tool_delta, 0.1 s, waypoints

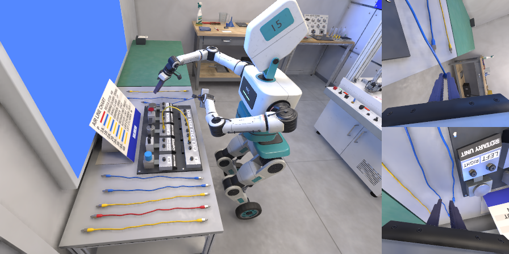R -207 724 1219, -49 87 5, -34 -14 -93, 23. L 114 786 1260, -14 49 86, 2 -87 50, 11. Base. Camera 816, 4 65 76, 100 -6 0

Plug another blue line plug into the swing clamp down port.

R455546534489478466500 L499500500500500501489 B500500500
